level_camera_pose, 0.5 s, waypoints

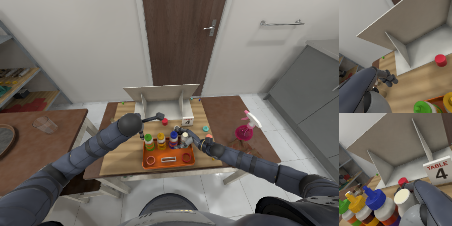R 33 612 320, -93 35 -6, -6 0 100, 77, tips 15 1 125, 21 93 126, 4 94 125, -12 94 122, -28 97 106. L -142 515 322, 1 100 0, 34 0 -94, 78, tips 15 0 125, 24 -92 126, 6 -94 125, -10 -40 67, -21 -39 60. Base. Camera 701, 0 77 64, 100 0 0
R508653330407535494494500600077t500500500i500500500m500500500r500500500l500500500 L464629330501600500534500406078t500500500i500500500m500500500r500500500l500500500 B500500500

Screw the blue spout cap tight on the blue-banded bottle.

R508653330407535494494500600062t500507500i500492500m500490500r500491500l501489503 L485627330500600500558500419068t500493500i500492499m500509500r500500499l501500500
